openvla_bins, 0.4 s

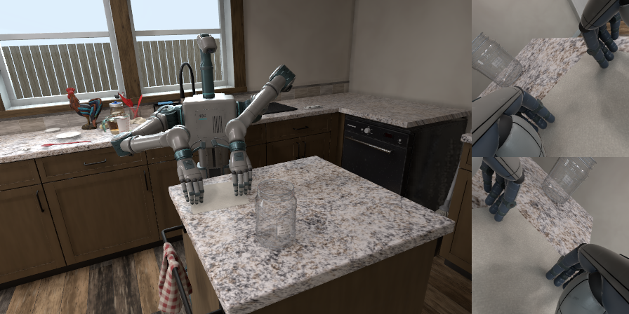R -140 137 1054, 3 93 36, 44 31 -85, 53, tips 15 13 122, 21 82 123, 4 81 123, -12 82 119, -28 83 106. L 4 114 1088, 4 94 35, -10 -34 93, 53, tips 15 -14 122, 21 -81 123, 4 -81 123, -12 -82 120, -27 -84 106. Camera 1413, -5 -94 -34

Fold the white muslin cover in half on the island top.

128 130 129 128 128 128 147 128 128 128 128 128 128 129 129 128 128 128 128 128 128 128 128 131 129 128 128 128 145 128 128 128 128 128 128 128 128 128 128 128 128 128 128 128
